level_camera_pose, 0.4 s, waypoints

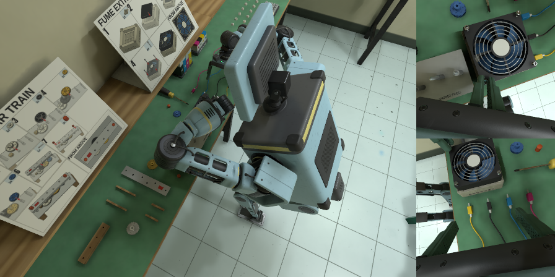R 55 988 877, -23 86 -45, -90 -1 44, 110. L 17 1010 662, -21 93 32, 83 0 56, 8. Base. Camera 1892, 0 88 48, 100 0 0
R514747469477586455410499544110 L504752415479593532583500556008 B500500500

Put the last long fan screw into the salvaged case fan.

L504753415479593532583500556023
